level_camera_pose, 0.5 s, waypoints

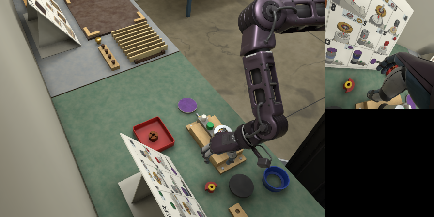R 161 715 386, 1 100 0, -99 1 16, 47, tips 13 10 105, 20 69 105, 5 70 105, -8 34 55, -18 33 49. Base. Camera 861, 0 78 63, 100 0 0
R540679346501600500401501516047t500500500i500500500m500500500r500500500l500500500 B500500500

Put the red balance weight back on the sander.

R538703339500600500403500526051t500497500i500502500m500501500r500500501l500500501
